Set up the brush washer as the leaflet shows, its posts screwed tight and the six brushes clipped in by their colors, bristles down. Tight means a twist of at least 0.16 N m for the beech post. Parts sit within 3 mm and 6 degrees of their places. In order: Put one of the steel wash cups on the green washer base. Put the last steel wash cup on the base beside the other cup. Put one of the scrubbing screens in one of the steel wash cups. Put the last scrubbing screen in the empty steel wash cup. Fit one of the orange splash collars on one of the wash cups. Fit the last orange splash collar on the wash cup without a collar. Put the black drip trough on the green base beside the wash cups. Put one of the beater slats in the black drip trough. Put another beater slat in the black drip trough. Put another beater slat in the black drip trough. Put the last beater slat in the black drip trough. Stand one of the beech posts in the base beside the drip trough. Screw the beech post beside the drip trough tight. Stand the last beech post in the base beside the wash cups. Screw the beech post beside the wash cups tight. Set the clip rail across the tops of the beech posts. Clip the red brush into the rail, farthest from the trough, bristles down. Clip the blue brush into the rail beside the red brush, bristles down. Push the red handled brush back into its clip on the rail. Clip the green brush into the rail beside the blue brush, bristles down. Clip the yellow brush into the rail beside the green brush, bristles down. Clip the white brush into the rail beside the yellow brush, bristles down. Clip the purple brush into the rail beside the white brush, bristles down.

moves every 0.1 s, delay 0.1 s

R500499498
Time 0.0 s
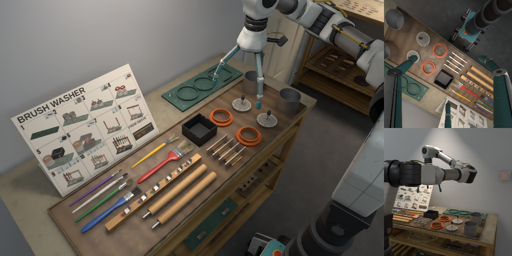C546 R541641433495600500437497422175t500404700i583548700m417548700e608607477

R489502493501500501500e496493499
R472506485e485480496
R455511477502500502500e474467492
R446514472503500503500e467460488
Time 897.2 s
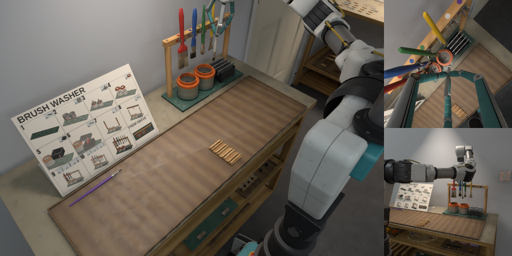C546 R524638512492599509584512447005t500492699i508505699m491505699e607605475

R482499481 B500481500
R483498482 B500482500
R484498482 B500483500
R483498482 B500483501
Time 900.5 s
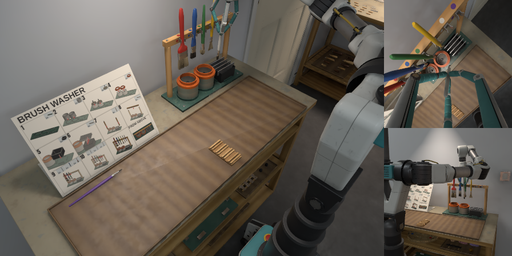C546 R530637515493599509584511447005t500492699i508504699m491505699e617600495

R526498527496500499500
R523498529496500499500
R518498532496500499500
R512498533497500498500
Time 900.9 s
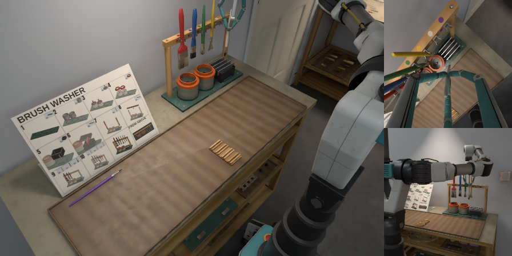C546 R538637523494600504584507447005t500492699i508504699m491505699e624595495

R503498532
R493498530499500499500
R487498526
R485498521
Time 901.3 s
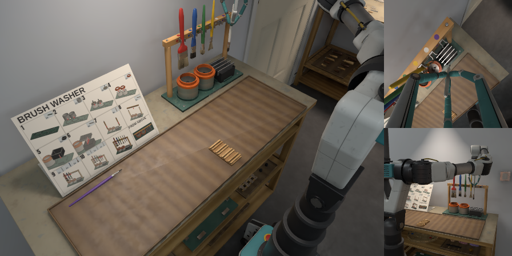C546 R540636534496600500584504447005t500492699i508504699m491505699e620593495

R488498516
R491498511
R494498506
Rt499505498m512494495
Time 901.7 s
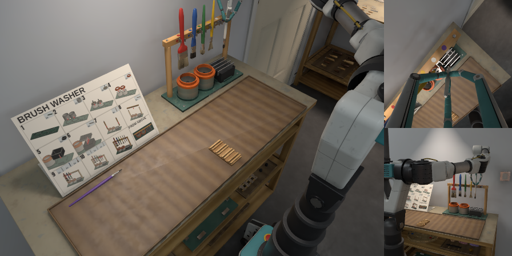C546 R536636541496600500584504446005t500492699i508504699m491505699e613591494

hold
R500498498501500500500
hold
hold
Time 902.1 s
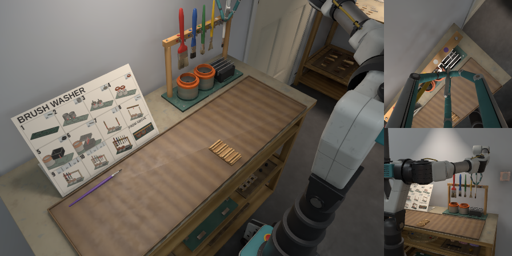C546 R535636542496600500584504447005t500491698i508504699m492505699e611591493

R500499499
R499500500500498500500
R498500501500497499500
R496500502500496499500
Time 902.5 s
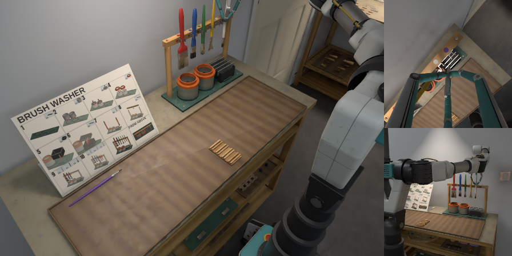C546 R535636542496600501585504447005t500491698i508504699m492505699e611591493

R495499502500496499500
R495499503500496500500
R495499503500496500500
R496499504
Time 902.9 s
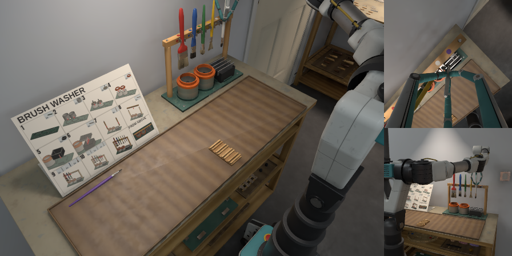C546 R533637543497600500587503451005t500491698i508504699m492505699e608590493

R497498503500498499500
R497498501501498499500
R498498500
Ri489496496m512493495
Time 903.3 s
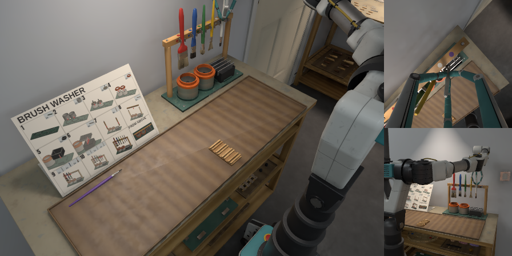C546 R532637545497600500588503453005t500491698i508504699m492505699e605589492

hold
hold
hold
R499499499499500500500
R498499500
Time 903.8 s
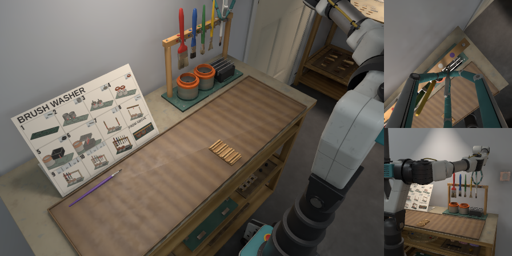C546 R532637545497600501589503454005t500491698i508504699m491504699e605589492

R497499501498500501500
R497498501
hold
R499498500
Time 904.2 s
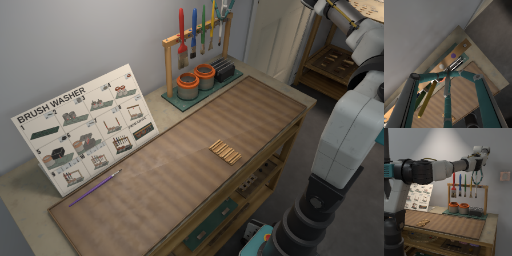C546 R531637546497600499589502454005t500491698i508504699m491504699e603588491

R499499499
R499499499
hold
R500499499
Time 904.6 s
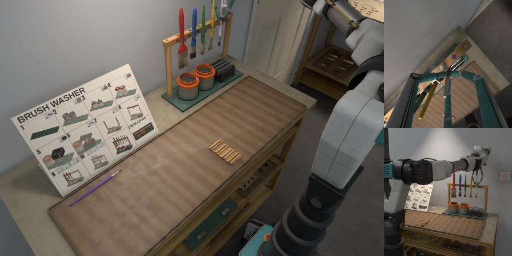C546 R531637546496600498589502454005t500491698i508504699m491504699e602588491

hold
R499499498
R499498498
R499498498
